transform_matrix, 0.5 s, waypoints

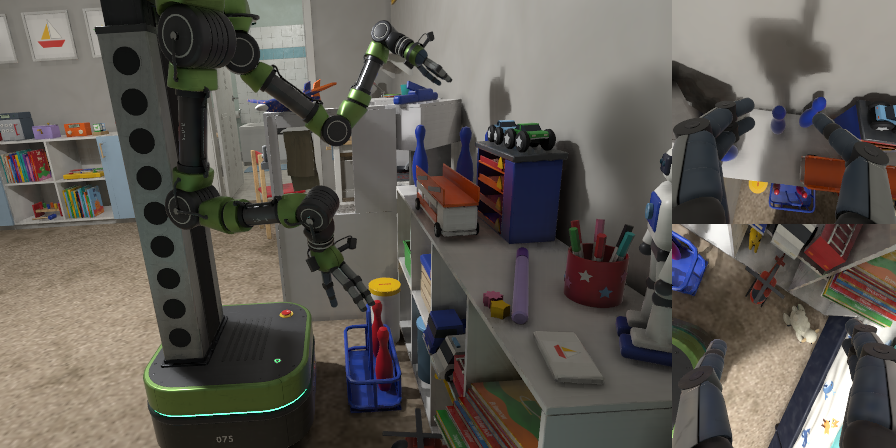R 363 -321 532, 38 -19 -90, 48 -79 37, 126, tips 0 -75 146, 12 74 147, -12 74 147. L 717 255 1004, 76 4 -64, 6 -100 0, 64, tips 0 41 146, 12 -40 146, -12 -40 146. Camera 350 -1197 998, 0 95 -30, 100 -1 -6
right matrix: 0.787 0.484 0.383 0.363 0.580 -0.791 -0.193 -0.321 0.210 0.374 -0.903 0.532; gripper: 0.126; thumb: 0.000 -0.075 0.146; index: 0.012 0.074 0.147; middle: -0.012 0.074 0.147
left matrix: 0.644 0.056 0.763 0.717 0.035 -0.998 0.044 0.255 0.765 -0.001 -0.645 1.004; gripper: 0.064; thumb: 0.000 0.041 0.146; index: 0.012 -0.040 0.146; middle: -0.012 -0.040 0.146

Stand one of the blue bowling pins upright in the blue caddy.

right matrix: 0.787 0.484 0.383 0.363 0.580 -0.791 -0.192 -0.322 0.210 0.374 -0.903 0.437
left matrix: 0.642 0.056 0.765 0.718 0.036 -0.998 0.044 0.255 0.766 -0.001 -0.643 0.909; index: 0.012 -0.041 0.147; middle: -0.012 -0.041 0.147
